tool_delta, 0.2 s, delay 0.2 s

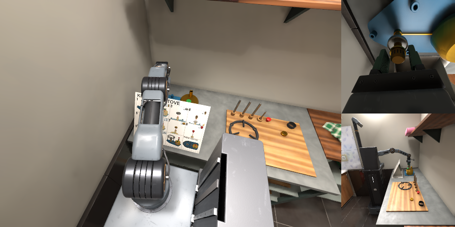R -49 698 740, 0 100 0, 99 0 -11, 47. Base. Head -75 52. Camera 835, 0 79 61, 100 0 0

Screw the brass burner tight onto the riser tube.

R499500500500500409500 B500500500 E500500
